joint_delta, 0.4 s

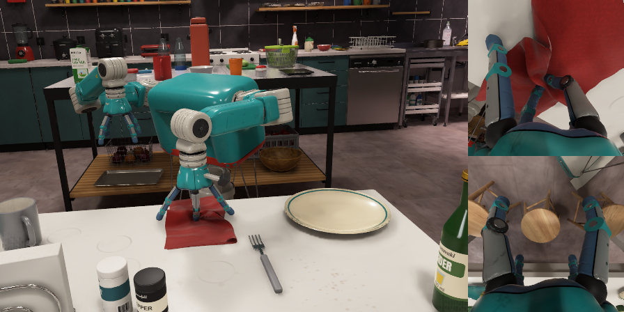R joints 104 22 -49 85 91 -115 -4, 447 9 102, 0 0 -100, 0 100 0, 126, tips 0 -73 123, 72 0 123, 0 72 123, -72 0 123. L joints 97 73 -81 63 -78 90 57, 590 476 13, 0 -1 -100, 69 73 0, 0, tips 0 5 123, 81 0 120, 0 -7 123, -84 0 118. Torso joints 185. Camera 1182 1079 426, -74 -60 -31, -62 78 -3

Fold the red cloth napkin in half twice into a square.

L549500505475477544489500t500468471i504500497m500540456r505500503
